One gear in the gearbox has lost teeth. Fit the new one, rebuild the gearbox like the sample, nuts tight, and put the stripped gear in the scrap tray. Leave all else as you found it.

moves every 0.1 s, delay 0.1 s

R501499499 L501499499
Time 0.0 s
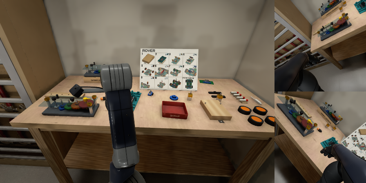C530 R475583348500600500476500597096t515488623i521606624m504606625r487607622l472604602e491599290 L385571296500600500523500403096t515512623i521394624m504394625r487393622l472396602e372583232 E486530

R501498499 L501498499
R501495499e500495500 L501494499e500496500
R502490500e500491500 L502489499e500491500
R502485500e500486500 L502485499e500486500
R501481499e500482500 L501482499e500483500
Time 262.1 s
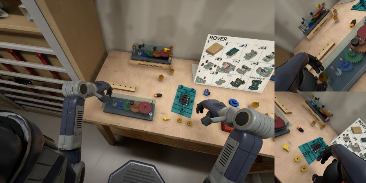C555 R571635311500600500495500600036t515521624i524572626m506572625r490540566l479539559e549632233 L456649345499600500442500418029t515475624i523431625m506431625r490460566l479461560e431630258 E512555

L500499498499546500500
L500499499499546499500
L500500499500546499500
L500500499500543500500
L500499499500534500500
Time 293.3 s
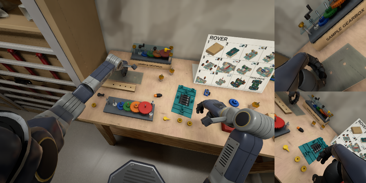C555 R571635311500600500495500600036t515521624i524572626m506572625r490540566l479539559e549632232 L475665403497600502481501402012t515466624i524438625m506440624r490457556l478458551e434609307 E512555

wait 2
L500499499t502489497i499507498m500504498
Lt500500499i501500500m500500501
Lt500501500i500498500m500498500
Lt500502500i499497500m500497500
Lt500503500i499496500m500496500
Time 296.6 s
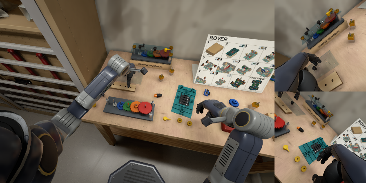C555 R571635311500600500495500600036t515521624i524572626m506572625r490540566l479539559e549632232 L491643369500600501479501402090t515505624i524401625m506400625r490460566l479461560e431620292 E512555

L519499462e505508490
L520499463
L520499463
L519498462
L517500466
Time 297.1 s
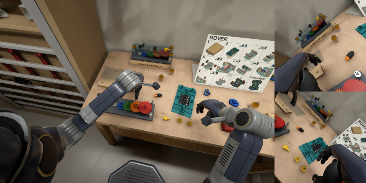C555 R571635311500600500495500600036t515521624i524572626m506572625r490540566l479539559e549632232 L502642349500600501479501402090t515505624i524401625m506400625r490460566l479461560e435624286 E512555

L515504472
L512506475
L510506478
L506510486
L501513494e498502491
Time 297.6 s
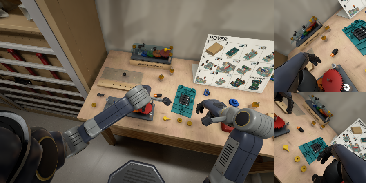C555 R571635311500600500495500600036t515521624i524572626m506572625r490540566l479539559e549632233 L509645335500600500479500402090t515505624i524401625m506400625r490460566l479461560e438627279 E512555

L499514499
L499512499
L499509499
L499507499
hold
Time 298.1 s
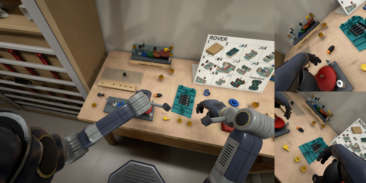C555 R571635311500600500495500600036t515521624i524572626m506572625r490540566l479539559e549632232 L509652334500600500479500402090t515505624i524401625m506400625r490460566l479461560e438629275 E512555

hold
hold
L499501500
L499502499
L499503499
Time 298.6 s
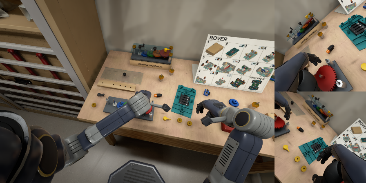C555 R571635311500600500495500600036t515521624i524572626m506572625r490540566l479539559e549632232 L509653334500600500479500402090t515505624i524401625m506400625r490460566l479461560e438629274 E512555

L499504499
L499505500
L499506500
L499505500
L500504499
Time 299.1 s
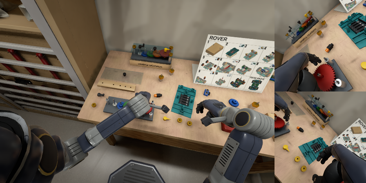C555 R571635311500600500495500600036t515521624i524572626m506572625r490540566l479539559e549632232 L508656335500600500479500402090t515505624i524401625m506400625r490460566l479461560e438630272 E512555

L500504499
L499503499
hold
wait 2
Lt500494500i500508500m500506500
Li500510500
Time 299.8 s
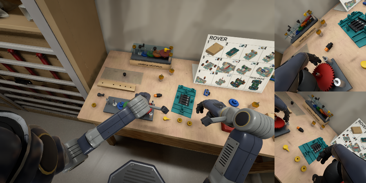C555 R571635311500600500495500600036t515521624i524572626m506572625r490540566l479539559e549632232 L508657335500600500479500402089t515505624i524401626m506401625r490460566l479461560e438630271 E512555

Lt500494500i500504500m500506500
Lt500495500m500505500
Lt500494501i500502500m500502500
Lt501485501i499508500m500506500r500500498l500499498
Lt501477500i499512501m500510500r500500497l501500497
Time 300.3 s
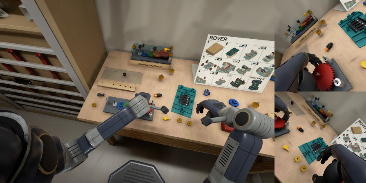C555 R571635311500600500495500600036t515521624i524572626m506572625r490540566l479539559e549632232 L508657335500600500479500402075t515498624i524408625m506408625r490460566l479461560e438630271 E512555

Lt501476499i499512500m500511499r500500497l501500497
Lt501476498i499513500m500512499r500500497l501499497
Lr500500497l501500498
Lr500500497l500500498
Lr500500497l500500498
hold
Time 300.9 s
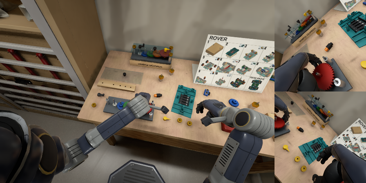C555 R571635311500600500495500600036t515521624i524572626m506572625r490540566l479539559e549632232 L508657335500600500479500402072t515496624i524410626m506409625r490460560l479460555e438630271 E512555

Lt500479499i499510500m501509499r500499497l500499498
Lt500482499i499509500l500499498
Lt500479499i499510500
Lt501477499i498511500m500511499r500499499l500499499
Lt501476499l500499499
L500498499r500499499
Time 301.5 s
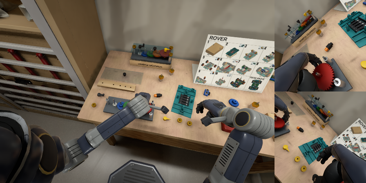C555 R571635311500600500495500600036t515521624i524572626m506572625r490540566l479539559e549632232 L508657335500600500479500402072t515496624i524410625m506409625r490459557l478459552e438630271 E512555

L500497499r499499499
L500496499
L500495499
L499494499
L499494499
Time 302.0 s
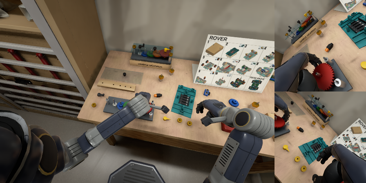C555 R571635311500600500495500600036t515521624i524572626m506572625r490540566l479539559e549632232 L508655334500600500479500402072t515496624i524410625m505409625r490458556l478458551e438630272 E512555

L500494499
L500493499
L499493499
L499493499
L499494498
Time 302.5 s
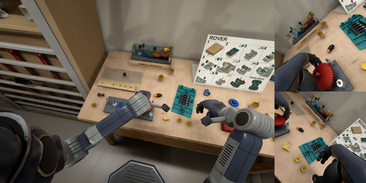C555 R571635311500600500495500600036t515521624i524572626m506572625r490540566l479539559e549632232 L508652334500600500479500402072t515496624i524410625m505409625r490458556l478458551e438629274 E512555

L499495498
hold
hold
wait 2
L500498500
L500496500
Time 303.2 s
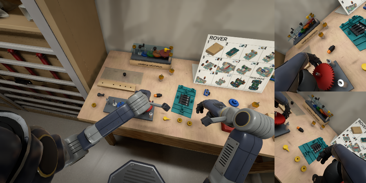C555 R571635311500600500495500600036t515521624i524572626m506572625r490540566l479539559e549632232 L508650334500600500479500402072t515496624i524410625m505409625r490458556l478458551e438629275 E512555

L499495499
L499493499
L500492499
L500491499
L500492499
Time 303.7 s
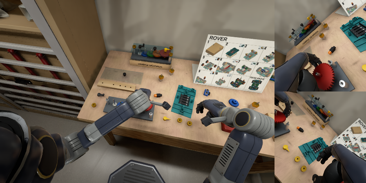C555 R571635311500600500495500600036t515521624i524572626m506572625r490540566l479539559e549632232 L508647334500600500479500402072t515496624i524410625m505409625r490458556l478458551e438628278 E512555

L500492499
L500488500e499495513
L499485500
L499485499
L499486499
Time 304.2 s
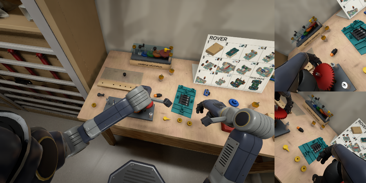C555 R571635311500600500495500600036t515521624i524572626m506572625r490540566l479539559e549632232 L508641334500600500479500402072t515496624i524410625m505409625r490458556l478458551e438626283 E512555

L500489499
L500492498
L500495499
hold
hold
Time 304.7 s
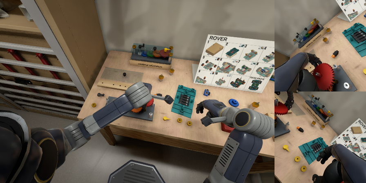C555 R571635311500600500495500600036t515521624i524572626m506572625r490540566l479539559e549632232 L508637334500600500479500402072t515496624i524410625m505409625r490458556l478458551e439625286 E512555

hold
hold
L499500499
Lt500476499i498512500m502511499r500499500
hold
hold
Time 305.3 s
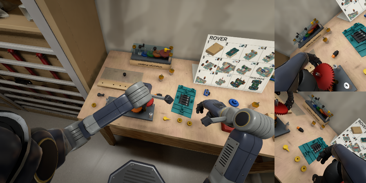C555 R571635311500600500495500600036t515521624i524572626m506572625r490540566l479539559e549632232 L508637334500600500479500402072t514496624i524410625m506409625r490458556l478458551e439625286 E512555

L496499505
L493499512
L491500518
L488500523
L486498527
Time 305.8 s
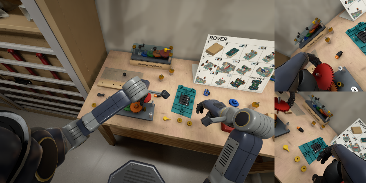C555 R571635311500600500495500600036t515521624i524572626m506572625r490540566l479539559e549632232 L504637343500600500479500402072t514496624i523410625m508409625r490457556l478458551e437624287 E512555

L485497528t502477499m499511499e491492512
L485497529
L486499529
L486501528
L485503526
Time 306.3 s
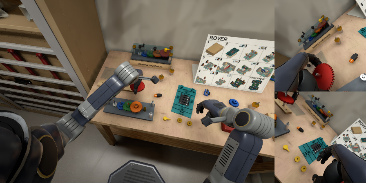C555 R571635311500600500495500600036t515521624i524572626m506572625r490540566l479539559e549632232 L497637359500600500479500402072t514496624i523410625m508409625r490457556l478458551e433620293 E512555

L485505524
L486505524
L486505525
L488505524
L492506515
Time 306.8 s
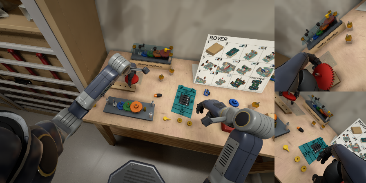C555 R571635311500600500495500600036t515521624i524572626m506572625r490540566l479539559e549632232 L489641373500600500479500402072t514496624i523410625m508409625r490457556l478458551e431617296 E512555

L496506506
L498506500t503476499i501512500m498511499
L499504498
hold
hold
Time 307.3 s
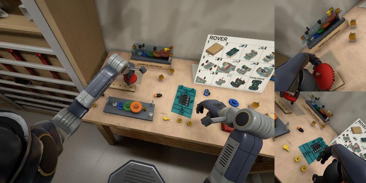C555 R571635311500600500495500600036t515521624i524572626m506572625r490540566l479539559e549632232 L487643375500600500479500402072t516496625i524410625m506409625r490457556l478458551e431618295 E512555

hold
L500502499e497498502
L499505499
L498508500t500476499
L499511500
L500512500
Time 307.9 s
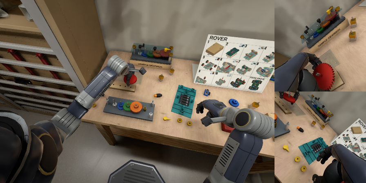C555 R571635311500600500495500600036t515521624i524572626m506572625r490540566l479539559e549632232 L487646375500600500479500402072t515496625i524410625m506409625r490457556l478458551e430618294 E512555

L501512500
L500510499
L500507499
L500505499
L500504499
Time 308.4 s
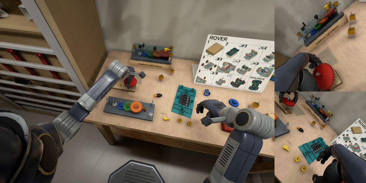C555 R571635311500600500495500600036t515521624i524572626m506572625r490540566l479539559e549632232 L487652376500600500479500402072t515496625i524410625m506409625r490457556l478458551e431619292 E512555

L500504499
L500503499
hold
hold
hold
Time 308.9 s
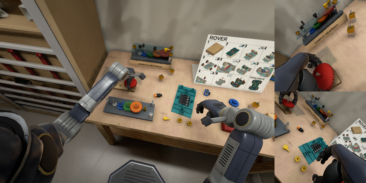C555 R571635311500600500495500600036t515521624i524572626m506572625r490540566l479539559e549632232 L487654376500600500479500402072t515496625i524410625m506409625r490457556l478458551e431620292 E512555

hold
hold
hold
L500498499
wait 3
L500500499
hold
L499501499
L499502499
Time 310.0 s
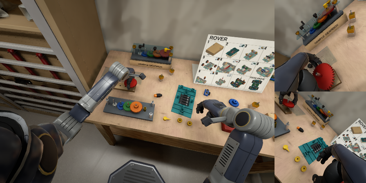C555 R571635311500600500495500600036t515521624i524572626m506572625r490540566l479539559e549632232 L487654376500600500479500402072t515496625i524410625m506409625r490457556l478458551e431620292 E512555

L500502498
L500502498
L500502499
L499502499
L500502499
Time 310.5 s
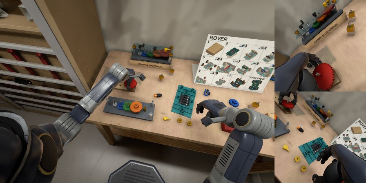C555 R571635311500600500495500600036t515521624i524572626m506572625r490540566l479539559e549632232 L487656375500600500479500402072t515496625i524410625m506409625r490457556l478458551e431620291 E512555

L500503499
L500503499
L500502499
Lt500477499m501511499
hold
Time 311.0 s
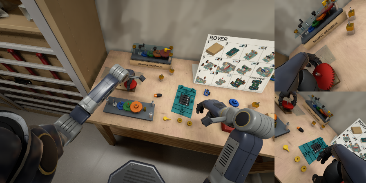C555 R571635311500600500495500600036t515521624i524572626m506572625r490540566l479539559e549632232 L487657375500600500479500402072t515496625i524410625m506409625r490457556l478458551e431621291 E512555

hold
L499501499
L499502499
hold
hold
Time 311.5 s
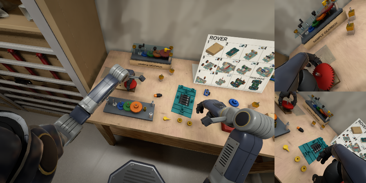C555 R571635311500600500495500600036t515521624i524572626m506572625r490540566l479539559e549632232 L487658376500600500479500402072t514496625i525411625m507409625r490457556l478458551e431621291 E512555

L500502499t501488500i499506500m500506499
Lt501500500i500501500m500501500
Lt500501500i500498500m500499500
Lt500502500i500497500m500497500
Lt500503500i500496500m500496500
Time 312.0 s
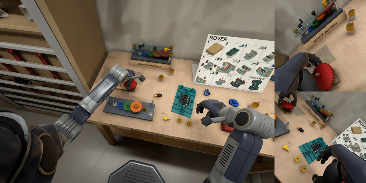C555 R571635311500600500495500600036t515521624i524572626m506572625r490540566l479539559e549632232 L487658375500600500479500402077t514499624i525408625m507407625r490457556l478458551e431621291 E512555

Lt500507500i500492500m500493500r500501502l500501501
Lt500506500r500501504l501503503
Li499496500l500501504
Lt501500500i499500500r500501506l500501503
Lt501500500l500499504
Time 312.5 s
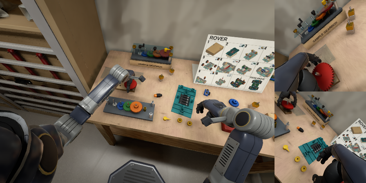C555 R571635311500600500495500600036t515521624i524572626m506572625r490540566l479539559e549632232 L487658375500600500479500402090t514506624i524400625m507401625r490459561l478460555e431621290 E512555

Lr500501505
Lr500500502
Lr500500502l500500501
hold
Ll500501501
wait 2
L500495499l501500501
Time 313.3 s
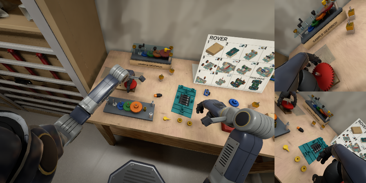C555 R571635311500600500495500600036t515521624i524572626m506572625r490540566l479539559e549632232 L487658375500600500479500402090t515506624i524401625m507401625r490460566l478460559e431621290 E512555

L500490499
L500486499
L500483499
L500480500
L500478500
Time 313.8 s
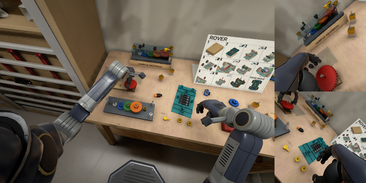C555 R571635311500600500495500600036t515521624i524572626m506572625r490540566l479539559e549632232 L487650376500600500479500402090t515506624i524401625m507401625r490460566l479460559e431619293 E512555

L497478499500501500500e495492510
L492479498500502500500
L479482495500504500500
L467484492500506500500
L461486490499507500500
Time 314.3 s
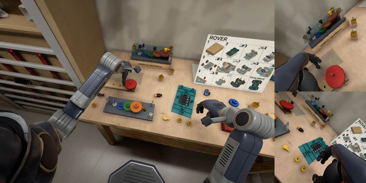C555 R571635311500600500495500600036t515521624i524572626m506572625r490540566l479539559e549632232 L478640374500600501473500404090t515506624i524401625m507401625r490460566l479460559e425618292 E512555

L461487490499508500500l500501500
L463488490500508500500
L464489488500507500500e483499485
L463491485500507500500
L463493483500508500500
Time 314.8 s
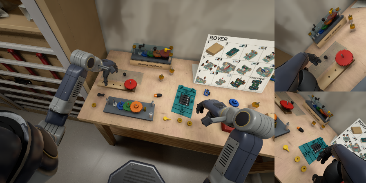C555 R571635311500600500495500600036t515521624i524572626m506572625r490540566l479539559e549632232 L457634368500600500459500409090t515506624i524401625m507401625r490460566l479461559e417619282 E512555

L463495482499508500500
L463496481499507501500
L463495482500507500500
L463495483500507500500
L465495483499507500500
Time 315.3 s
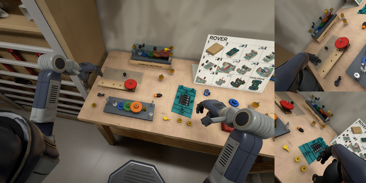C555 R571635311500600500495500600036t515521624i524572626m506572625r490540566l479539559e549632232 L437631358500600501446501416090t515506624i524401625m507401625r490460566l479461559e412620272 E512555

L469496484499507500500e488495490
L476498487500505500500
L483499490500503501500
L491499494499502501500
hold
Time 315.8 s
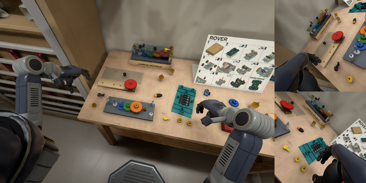C555 R571635311500600500495500600036t515521624i524572626m506572625r490540566l479539559e550632232 L425630352500600500439500421090t515506624i524401625m507401625r490460566l479461559e409619268 E512555

L501499500500500500500
hold
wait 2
L501500498
hold
hold
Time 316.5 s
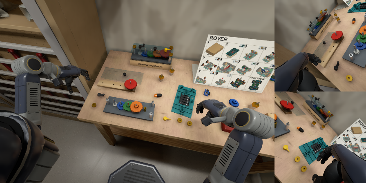C555 R571635311500600500495500600036t515521624i524572626m506572625r490540566l479539559e550632232 L425630352500600500439500421090t515506624i524401625m507401625r490460566l479461559e409619268 E512555

hold
R493500501501501500500t500497500i500503500m501503500
R485501504501502500500
R478502507500503500500
R472502510500504500500m500501500
R467503512500504500500
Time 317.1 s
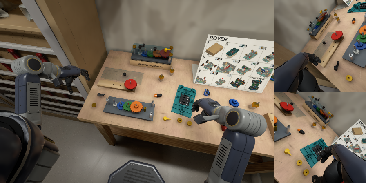C555 R563636314500600500498500600041t515518624i524575626m507575625r490540566l479539559e551632230 L425630352500600500439500421090t515506624i524401625m507401625r490460566l479461559e409619268 E512555

R465503512500504500500
R464502512500504500500
R463501513501504501500
R463501513501504501500
R463501512500504500500
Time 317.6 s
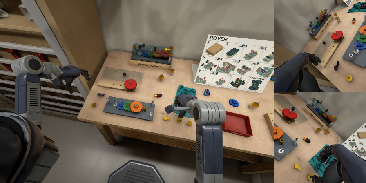C555 R543637322500600500506500600042t515518624i524575626m507575625r490540566l479539559e550632235 L425630352500600500439500421090t515506624i524401625m507401625r490460566l479461559e409619268 E512555

R464502512500504500500e485499516 L501499499
R465502512500504500500
R465503510500504500500
R465503510501504500500
R464504510501503500500
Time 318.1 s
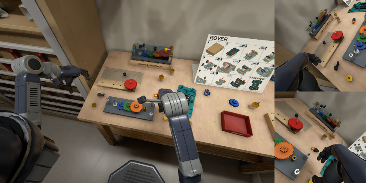C555 R523638329501600500515500599042t515518624i524575626m507575625r490540566l479539559e542631243 L425630352500600500439500421090t515506624i524401625m507401625r490460566l479461559e409619268 E512555

R464504510500503501500
R465505511500503501500
R467506510500503500500
R474508508
R482510505
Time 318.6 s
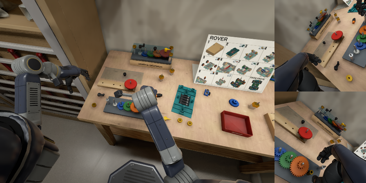C555 R503642335501600500520500598042t515518624i524575626m507575625r490540566l479539559e533628250 L425630352500600500439500421090t515506624i524401625m507401625r490460566l479461559e409619268 E512555

R487511503
R490511502
R495510500
R499509499
R501507498
